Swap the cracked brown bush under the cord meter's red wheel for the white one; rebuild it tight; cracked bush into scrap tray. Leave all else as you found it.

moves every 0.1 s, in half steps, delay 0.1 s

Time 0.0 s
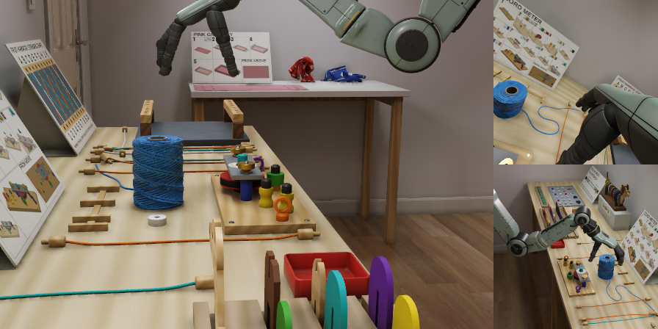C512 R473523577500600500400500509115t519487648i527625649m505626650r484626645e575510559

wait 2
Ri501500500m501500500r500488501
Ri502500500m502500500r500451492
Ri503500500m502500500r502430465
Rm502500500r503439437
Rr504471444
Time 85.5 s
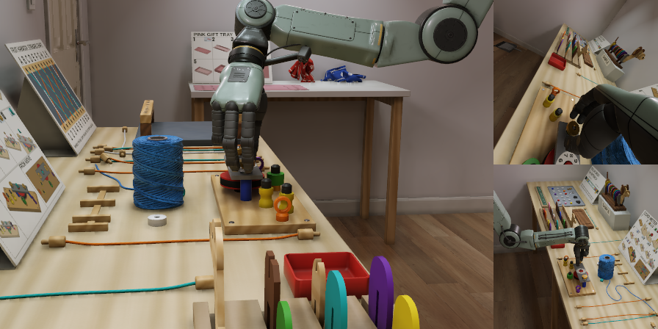C512 R497558523500600500473500404036t519528649i531584650m508584650r487549580e586505547

R500502500501572502500
R499502498501566502500
R499502498501564502500
R500502500502562501500
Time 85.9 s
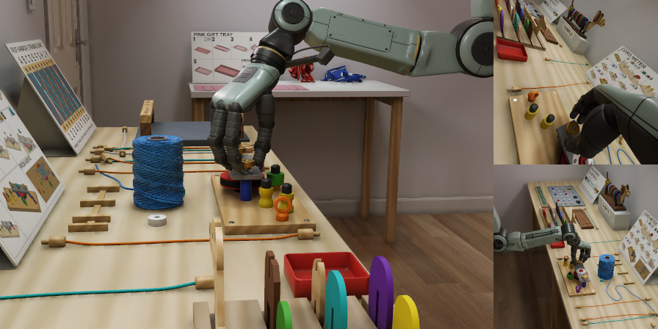C512 R497558523500600499425500434036t519528649i531584650m508584650r487549580e601511545

R500500500502558501500
R500500500501558502500
R500502500501558502500
R500502500502556501500
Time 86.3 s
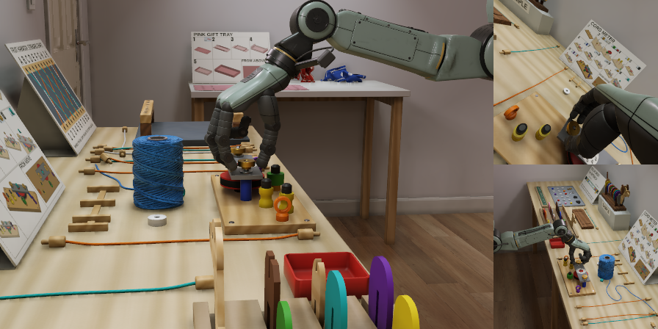C512 R497558523500600499402500481036t519528649i531584650m508584650r487549580e610513543

R499502498502556499500
R499500498502556499500
R500500500502558499500
R500502500502560499500
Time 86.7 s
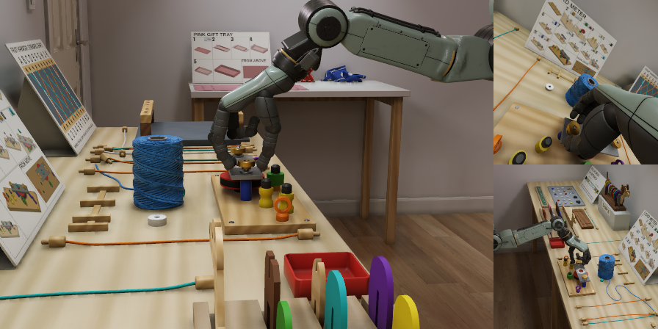C512 R497558523500600500403500524036t519528649i531584650m508584650r487549580e611513540

R499500498502562499500
R499500498502564499500
R500502500501570498500
R500502500501574498500
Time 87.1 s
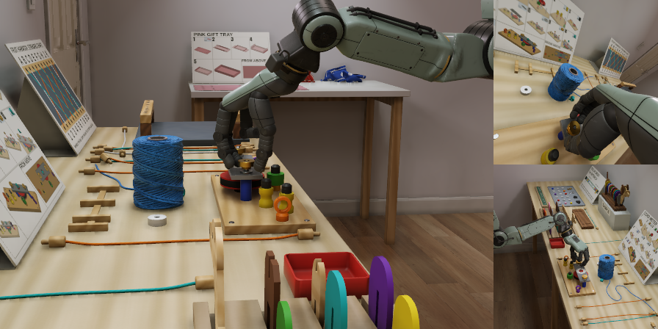C512 R497559523499600500426500568036t519528649i531584650m508584650r487549580e605512536

R499500498501578498500
R500500500501580498500
R500500500501580498500
R500500500501572498500
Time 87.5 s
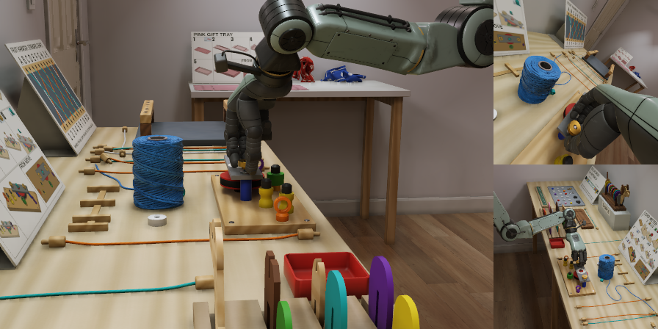C512 R497559523499600500478500598036t519528649i531584650m508584650r487549580e590506528

R498498501501562498500
R500498500499548498500
R500498500499532498500
R502498499499516498500
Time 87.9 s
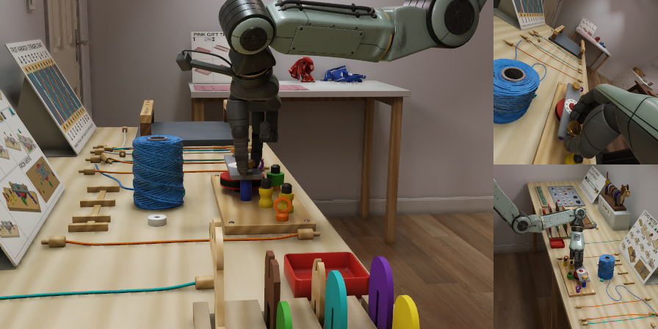C512 R497559523500600501521499598036t519528649i531584650m508584650r487549580e576498523

hold
R500500500
hold
Rt500502500i500498500m500498500
Rt500506500i500495500m500494500
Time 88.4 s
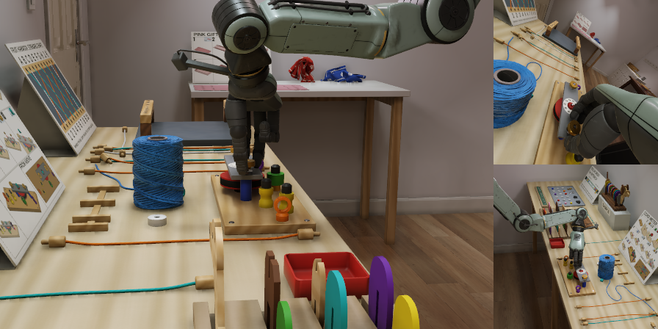C512 R497559523500600501526499597036t519528649i531583650m508584650r487549580e574496523

Rt500509500i500491500m500491500
Rt500504500i500495500m500495500
Rt500504500i500495500m500495500
Rt501505498i499498499m500498498
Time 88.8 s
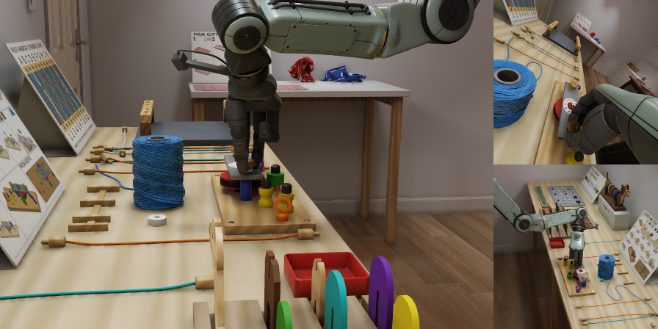C512 R497559523500600501525499597022t519535649i531576650m508576650r487549580e574496523

Rt501515496i499494498m500493497r500500497
Rt502523492i498490496m500490495r500500496
Rt502520494i499492498m500491497
R501498502t501516495m500492497r500500497
Rr500500497
Rr500500497
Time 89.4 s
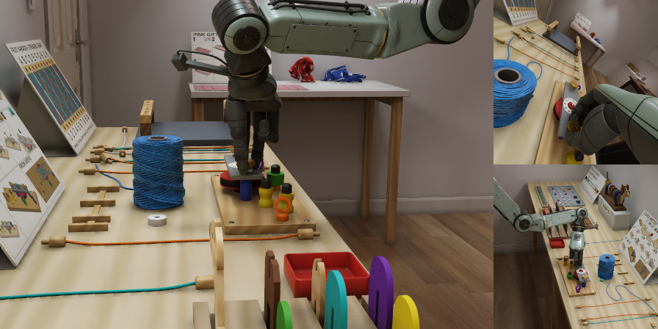C512 R497559523500600501525499597020t520537648i531575650m508576649r487549576e574496523

Rt502519495i499492498m500491497r500501497
R501498502500498500500r500501497
R500498500500488500500t502522493i498491497m500490496r500501497
R500500500500476500500t501519494i498492497m500492497r500501497
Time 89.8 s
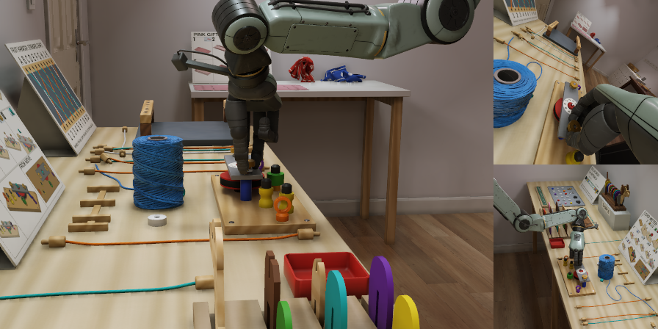C512 R497559523500600501525499597020t520536648i531574650m508575649r487550572e574496523

R501500502500462500500t501520493m499491496r500501497
R500498500500450500500r500501498
R500498500500436500500t502523493i499490497m500490496r500501499
R501498502500424500500t502523493
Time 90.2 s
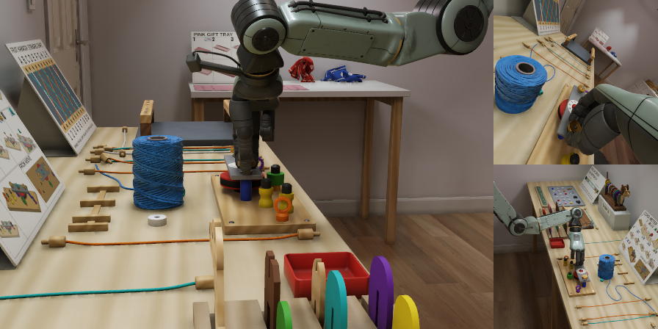C512 R497559523501600501497499600019t520537648i530575650m507575649r487551568e582501525

R501498502499418502500m500489496
R501498502499418502500t502524492
R500498500501422502500
R498498501501428502500
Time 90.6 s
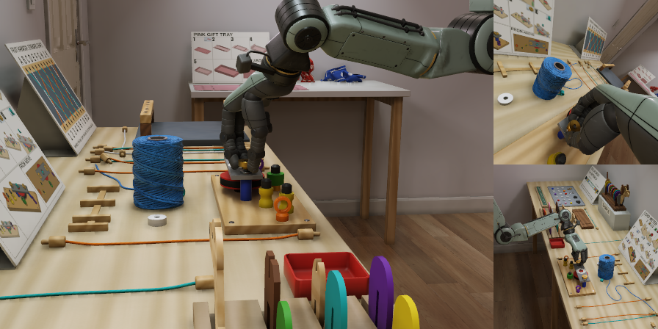C512 R497559523501600501440500580019t520537648i531574650m508575650r487551568e598510532

R498496501498432501500
R498496501498436501500
R498496501499438502500
R498496501499440502500
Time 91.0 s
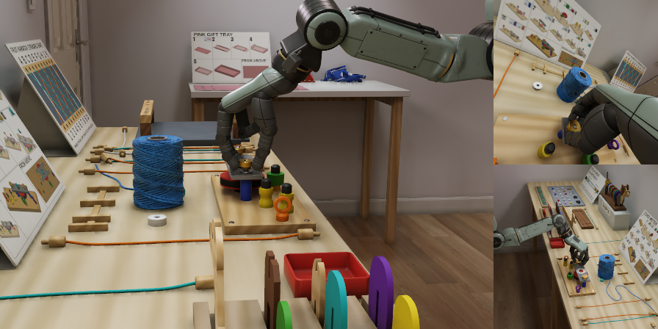C512 R497559523501600501410500544019t520537648i531574650m507575650r487551568e608513538

R498496501498442501500
R498496499496444501500
R498496499496444501500
R498496499498442501500
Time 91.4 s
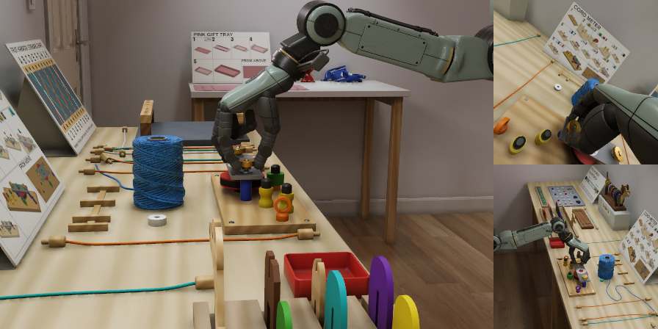C512 R497559523500600501400500494019t520537648i531574650m507574650r487551568e611513542

R498496499498442501500
R498496499498442499500
R498496499499438498500
R498496499499436498500t500523492
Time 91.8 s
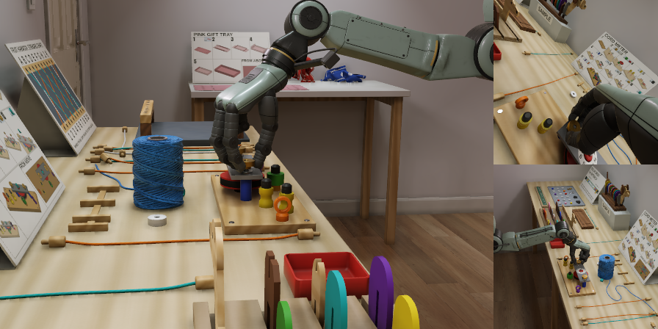C512 R497559523499600501410499456019t520537648i531574650m507574650r487551568e607513544

R498494499498432499500
R499494498498428499500
R499494498498422499500
R498494499499416498500
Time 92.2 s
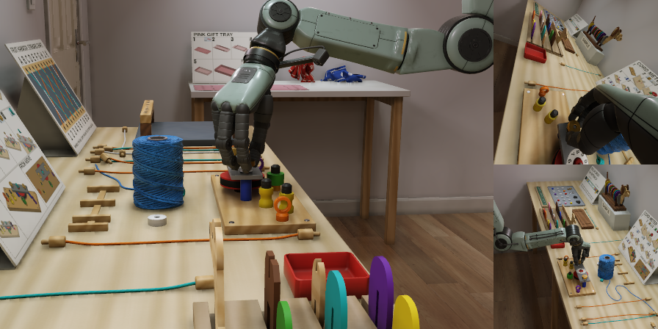C512 R497559523499600501449500414019t520537648i531574650m507574650r487551568e594509546

R499494498499414496500
R499494498499414496500
R499492498499424498500
R499492498499440498500
